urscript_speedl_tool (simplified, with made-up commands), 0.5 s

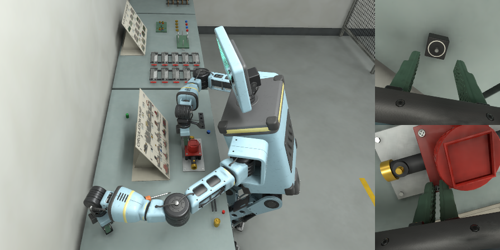R 44 1194 1071, 11 99 -9, 2 -10 -100, 8. L -300 1196 590, 0 100 0, 61 0 -79, 50. Base. Camera 1260, 3 70 71, 100 -4 0

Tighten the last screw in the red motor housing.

right: speedl(in_tool([0.000, -0.001, 0.000, 0.00, -0.01, 1.03]), a=5)
right: rq_move(255)
left: speedl(in_tool([0.000, 0.000, 0.000, 0.00, 0.00, 0.00]), a=5)
left: rq_move(140)
set_base([0.000, 0.000, 0.000])
